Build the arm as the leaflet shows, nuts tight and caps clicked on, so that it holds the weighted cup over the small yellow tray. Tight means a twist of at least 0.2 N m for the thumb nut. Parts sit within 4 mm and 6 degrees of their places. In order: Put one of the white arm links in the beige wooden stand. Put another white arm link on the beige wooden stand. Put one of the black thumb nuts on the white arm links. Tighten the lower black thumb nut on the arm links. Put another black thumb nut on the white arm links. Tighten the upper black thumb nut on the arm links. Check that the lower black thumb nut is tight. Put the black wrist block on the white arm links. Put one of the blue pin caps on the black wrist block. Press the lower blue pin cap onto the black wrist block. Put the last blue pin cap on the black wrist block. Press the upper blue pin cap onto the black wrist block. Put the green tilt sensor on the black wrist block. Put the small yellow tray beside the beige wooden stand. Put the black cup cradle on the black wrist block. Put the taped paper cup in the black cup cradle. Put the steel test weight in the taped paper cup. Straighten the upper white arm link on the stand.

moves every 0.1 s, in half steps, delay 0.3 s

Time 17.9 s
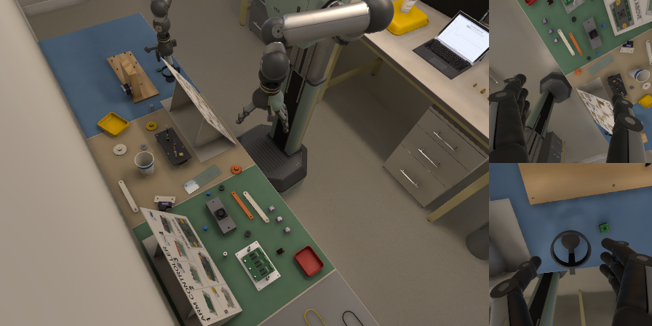C558 R427801578500600500449500586093t500444645i523555647m500555647r477555647e449687637 L533709422500600500400500500126t500576645i523426647m500426647r477426647e600632458

R505528505
R504528503
R502524502
R502520500
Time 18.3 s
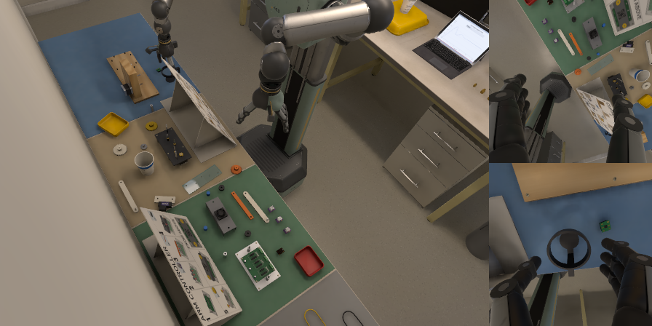C558 R428804580501600500450500587093t500444645i523555647m500555647r477555647e449689637 L533709422500600500400500500126t500576645i523426647m500426647r477426647e600632458

R504514501
hold
R502500502
hold
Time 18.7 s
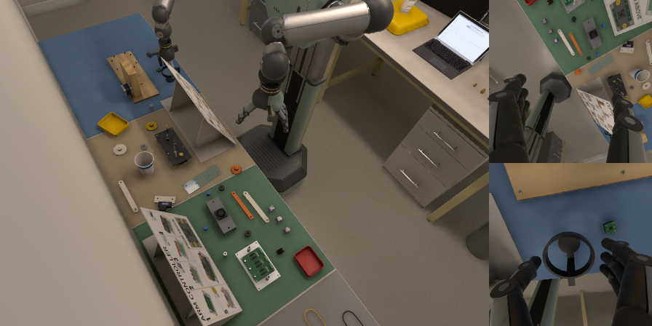C558 R428809580501600501450500587093t500444645i523555647m500555647r477555646e449692635 L533709422500600500400500500126t500576645i523426647m500426647r477426647e600632458

hold
Rt500502500i500498500m500498500r500498500
Rt500505500i500494500m500494500r500494500
Rt500509500i500491500m500491500r500491500
R502498500t500511500i500489500m500489500r500489500
Ri500489500m500489500r500489500
Rt500506500i500488500m500488500r500488500
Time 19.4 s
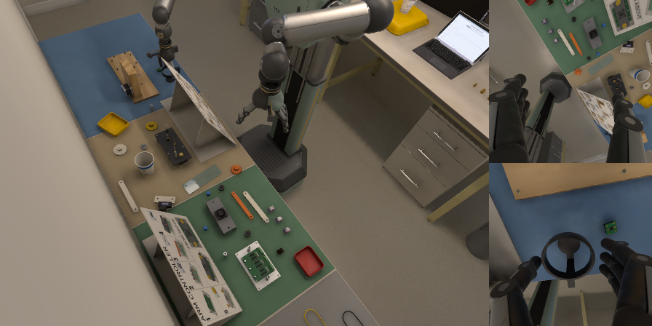C558 R428810580501600500450500587090t500445645i523553646m500553646r477553646e449692635 L533709422500600500400500500126t500576645i523426647m500426647r477426647e600632458

Rt500495500i500500501m500499500r500500501
Rt500499500i500502500m500499500r500502500
Rt500504500i500501500m500499500r500501500
Rt500507500i500498499m500496500
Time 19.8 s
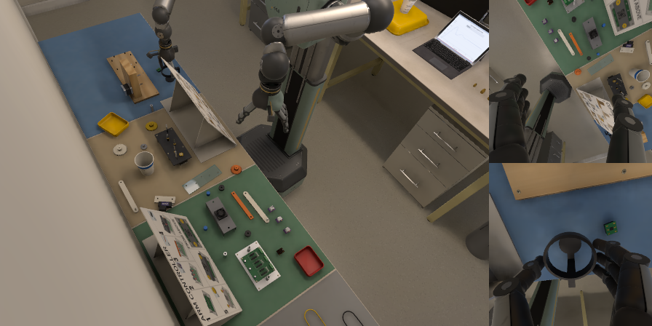C558 R428810580501600500450500587074t500452645i523541647m500544647r477540646e449692635 L533709422500600500400500500126t500576645i523426647m500426647r477426647e600632458

R502498500t500506500
Rt500508500i500494500m500491500r500494500
Ri500494500
Rt500508500m500490500
Rt500509499m500491499r500497499
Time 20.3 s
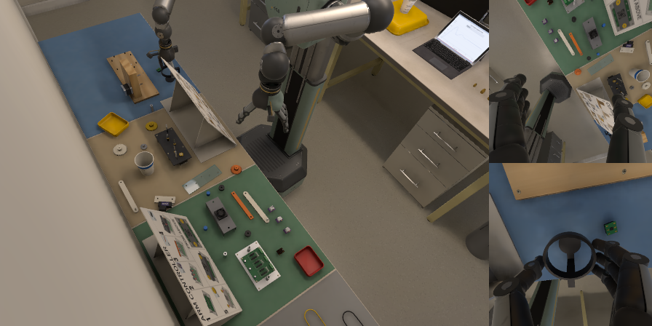C558 R428810580501600500450500587074t500452645i523541646m500544647r477540647e449692635 L533709422500600500400500500126t500576645i523426647m500426647r477426647e600632458

R502494500
R502474500
R502452500
R504440503
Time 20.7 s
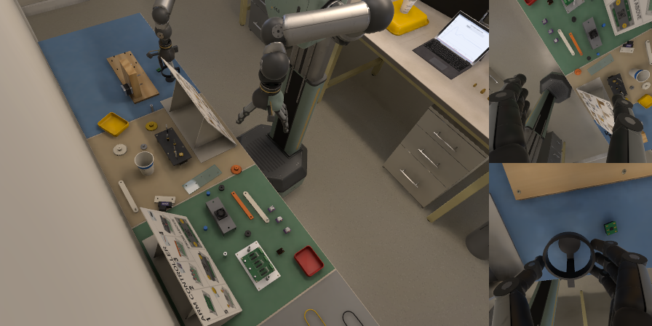C558 R428810580501600500450500587071t500453645i523539647m500542647r477535646e449692635 L533709422500600500400500500126t500576645i523426647m500426647r477426647e600632458

R504444503
R502466500
hold
R502498500
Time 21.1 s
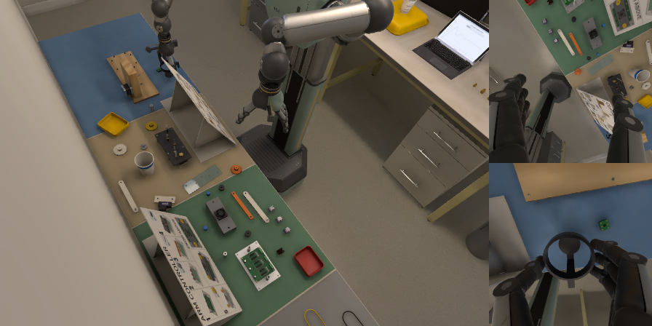C558 R428800580501600500450500587071t500453645i523538647m500542647r477535646e450689638 L533709422500600500400500500126t500576645i523426647m500426647r477426647e600632458

hold
B500499500
B500493498
B501480495
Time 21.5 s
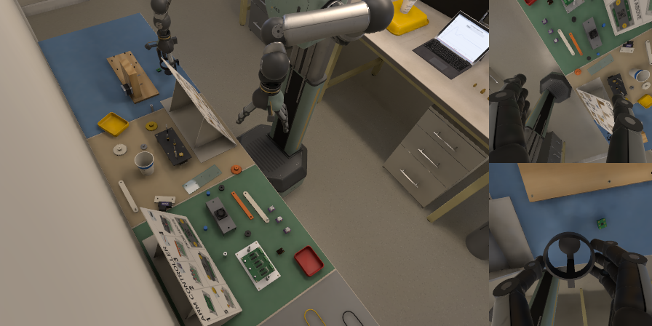C558 R428798580501600500450500587071t500453645i523538647m500542647r477535646e450687639 L533709422500600500400500500126t500576645i523426647m500426647r477426647e600632458

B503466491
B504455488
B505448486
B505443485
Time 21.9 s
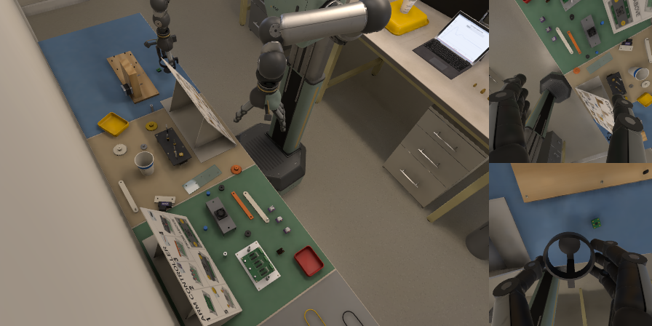C558 R426797584500600501451499587071t500453645i523538647m500542647r477535646e448687643 L530710424499600500400499501126t500576645i523426647m500426647r477426647e597632461

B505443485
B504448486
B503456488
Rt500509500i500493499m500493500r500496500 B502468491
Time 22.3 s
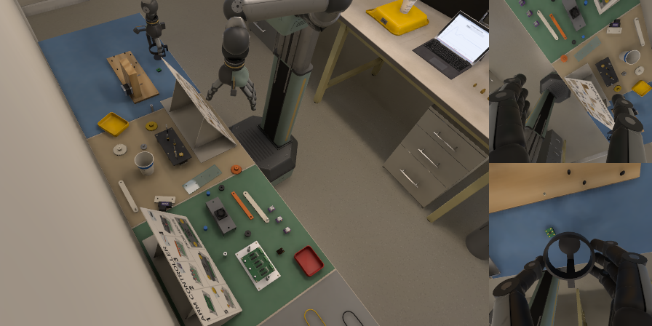C558 R408798610501600500455500589071t500453645i523538647m500542647r477535646e435687664 L504709446500600500400500505126t500576645i523426647m500426647r477426647e576632476

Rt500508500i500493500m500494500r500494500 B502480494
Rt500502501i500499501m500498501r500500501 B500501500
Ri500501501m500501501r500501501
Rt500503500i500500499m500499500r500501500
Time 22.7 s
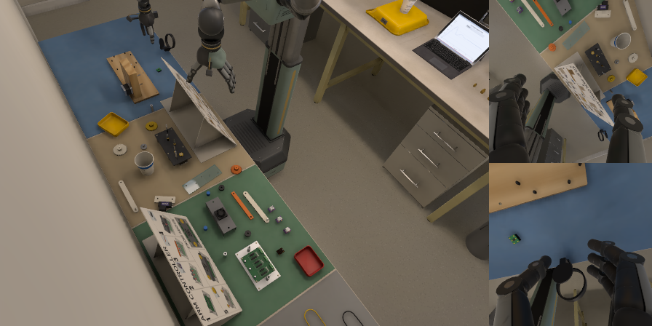C558 R398798627501600500458501591056t500461644i523535646m500535646r477533646e425687684 L489709461500600499400500508126t500576645i523426647m500426647r477426647e560632491

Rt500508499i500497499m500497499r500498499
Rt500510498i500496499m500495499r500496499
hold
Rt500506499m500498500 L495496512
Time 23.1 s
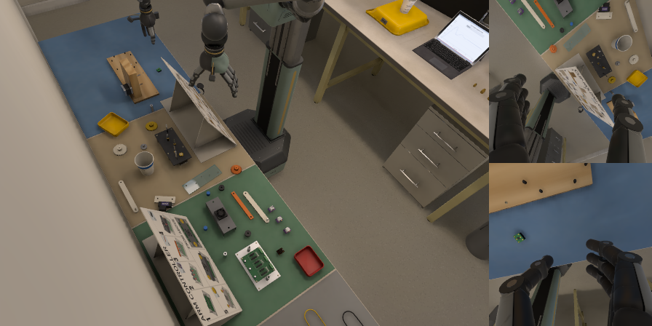C558 R400797625501600501457500590051t500464645i523532647m500533647r477532647e425687683 L492710458499600500400499508126t500576645i523426647m500426647r477426647e560632490

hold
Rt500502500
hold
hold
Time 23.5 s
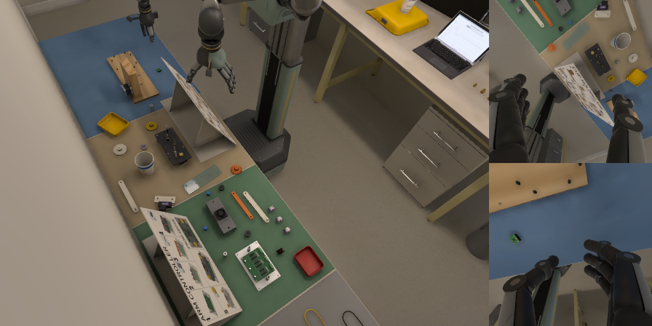C558 R398798627501600500458500591037t500473643i523529646m500528646r477529646e425687684 L489709461500600499400500508126t500576645i523426647m500426647r477426647e559632491

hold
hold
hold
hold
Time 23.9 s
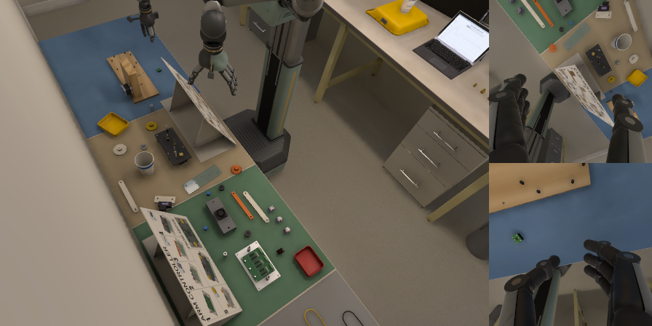C558 R399798626501600500458500591036t500475643i523529646m500528646r477528646e425687683 L491709459499600500400499508126t500576645i523426647m500426647r477426647e560632490

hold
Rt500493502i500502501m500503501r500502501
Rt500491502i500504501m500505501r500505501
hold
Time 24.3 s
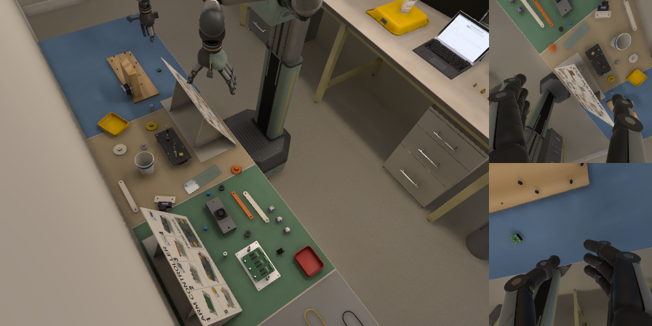C558 R399798626501600500458500591036t500475643i523529646m500528646r477528646e425687683 L490709460500600500400500508126t500576645i523426647m500426647r477426647e560632491

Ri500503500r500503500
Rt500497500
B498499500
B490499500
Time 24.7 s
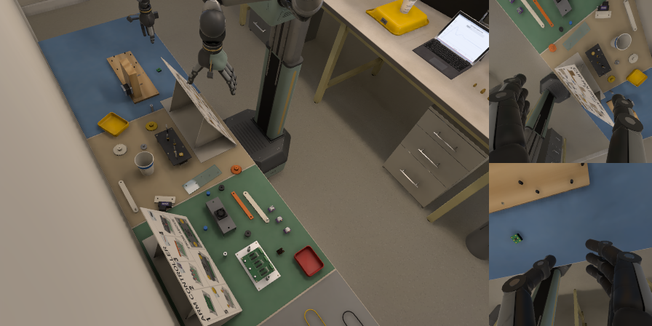C558 R399798626501600500458500591046t500468645i523531647m500532647r477532647e425687683 L490709460500600500400500508126t500576645i523426647m500426647r477426647e560632490

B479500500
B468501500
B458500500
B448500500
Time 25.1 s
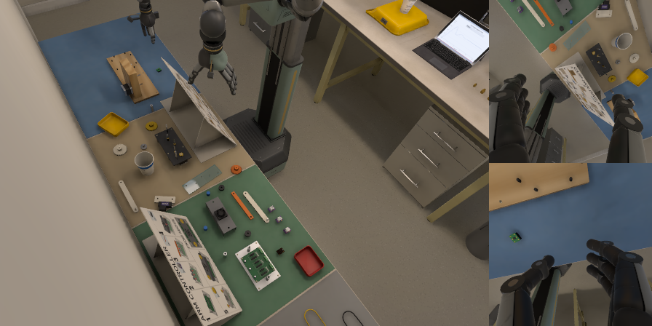C558 R400798627501600501458500591050t500465645i523533647m500533647r477533646e426687685 L491710461500600500400500508126t500576645i523426647m500426647r477426647e561632492

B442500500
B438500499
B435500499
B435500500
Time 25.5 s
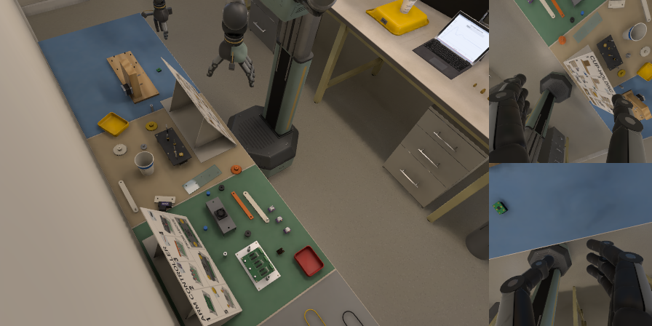C558 R417798639501600500458500591050t500465645i523533647m500533647r477533646e441687695 L509709473499600500400499508126t500576645i523426647m500426647r477426647e577632501

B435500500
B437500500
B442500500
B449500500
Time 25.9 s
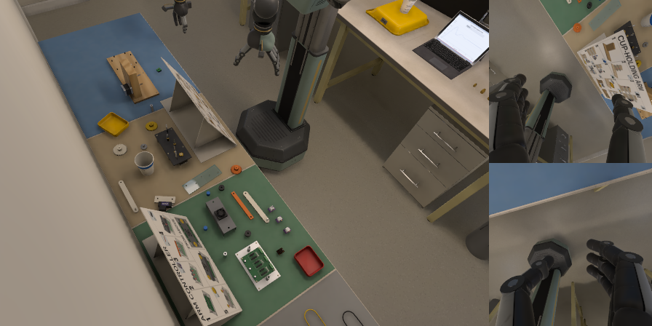C558 R440798655501600500458500591050t500465645i523533647m500533647r477533646e464687710 L532709489500600500400500508126t500576645i523426647m500426647r477426647e598632517

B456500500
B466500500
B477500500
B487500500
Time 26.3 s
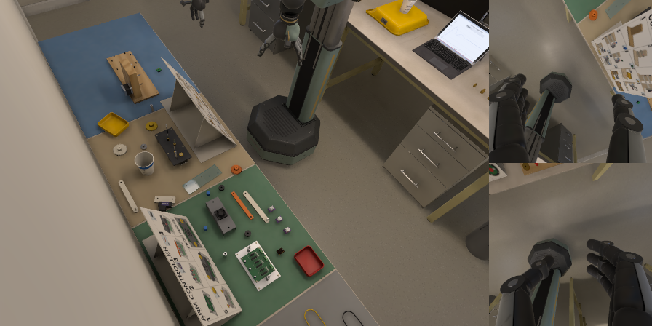C558 R459797668501600500458500591050t500465645i523533647m500533647r477533646e485687724 L551709501499600500400499508126t500576645i523426647m500426647r477426647e619632531

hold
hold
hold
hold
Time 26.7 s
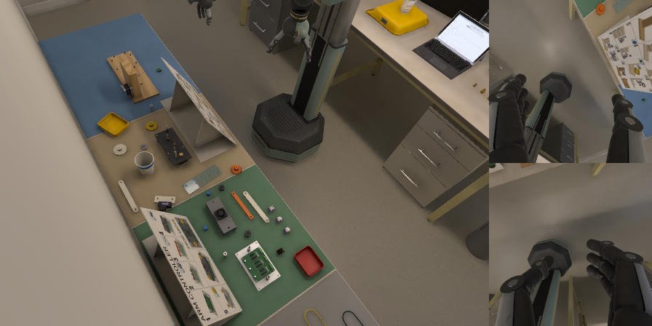C558 R468798674501600500458500591050t500465645i523533647m500533647r477533646e494687730 L559709507499600500400499508126t500576645i523426647m500426647r477426647e628632538

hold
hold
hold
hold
